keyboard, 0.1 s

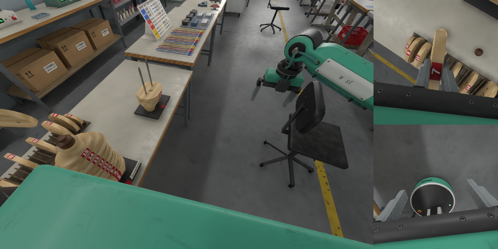R 327 400 424, 0 100 0, 95 0 -30, 110. L -616 337 304, 14 94 30, 4 30 -95, 20. Base. Camera 1454, 0 80 60, 100 0 0

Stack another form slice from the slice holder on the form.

L> d20 r13 w6 i3 q2 j1 x20
